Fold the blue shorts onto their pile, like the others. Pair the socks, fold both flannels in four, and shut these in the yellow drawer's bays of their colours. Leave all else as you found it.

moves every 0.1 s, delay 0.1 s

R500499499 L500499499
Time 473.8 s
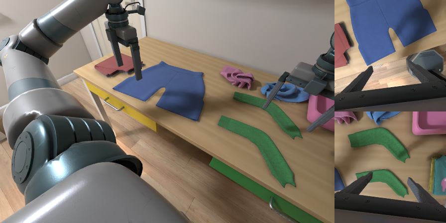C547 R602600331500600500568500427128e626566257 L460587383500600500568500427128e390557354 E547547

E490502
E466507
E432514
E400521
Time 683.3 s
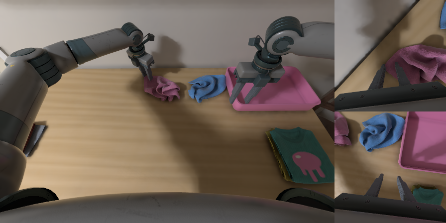C557 R571622338500600500600500500050e646546298 L473650401511598515579500438035e403576333 E500557

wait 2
L499500499
L500502499
L500503499
L500503500
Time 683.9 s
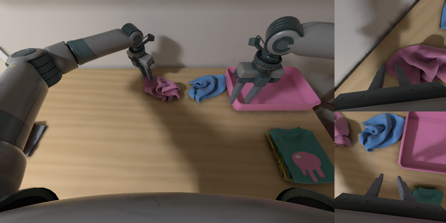C557 R571622338500600500600500500050e646546298 L473651401511598515579500438035e403576333 E500557

L500503500
L500503500
L500503499500500500497
L500503499500500500496
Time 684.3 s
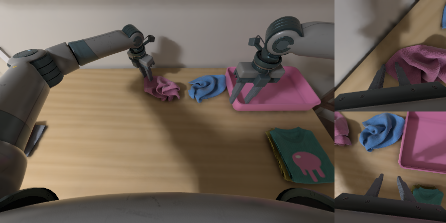C557 R571622338500600500600500500050e646546298 L473652402511598515579500438032e404577333 E500557

hold
L499503499500500500503
L499502499
hold
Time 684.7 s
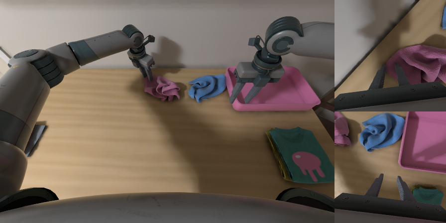C557 R571622338500600500600500500050e646546298 L473652402512598515579500438034e404577333 E500557

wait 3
L500503499500500500490
L500502499500500500490
hold
L499502499500500500504
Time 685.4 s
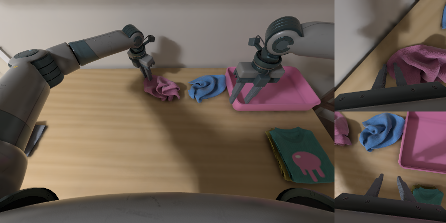C557 R571622338500600500600500500050e646546298 L473652402512598515579500438024e404577333 E500557

L499503499500500500497
hold
hold
L499502498
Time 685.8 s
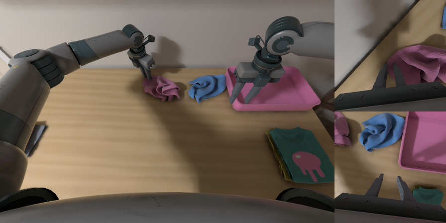C557 R571622338500600500600500500050e646546298 L473652402512598515579500438022e404577333 E500557

L499502498500500500492
hold
L499503499
hold
L499503499500500500495
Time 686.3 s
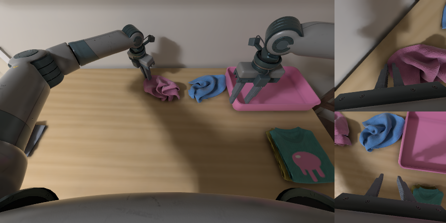C557 R571622338500600500600500500050e646546298 L473652402512598515579500438014e404577333 E500557

hold
hold
L499502498
L499502498500500500496
L499503499
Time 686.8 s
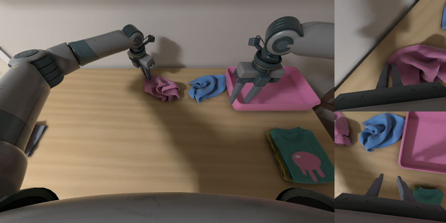C557 R571622338500600500600500500050e646546298 L473652402512598515578500438005e404577333 E500557

L499503499
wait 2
L499503499500500500490
hold
L499502498
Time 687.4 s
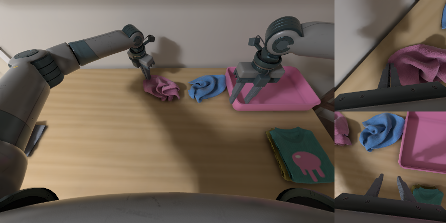C557 R571622338500600500600500500050e646546298 L473652402512598515578500438004e404577333 E500557

hold
L499503499
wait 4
R498498501502497500500 L499495497501501500500
R496497503503493500500 L499487495501502500500
R493495505506488501500 L499477492502504499500
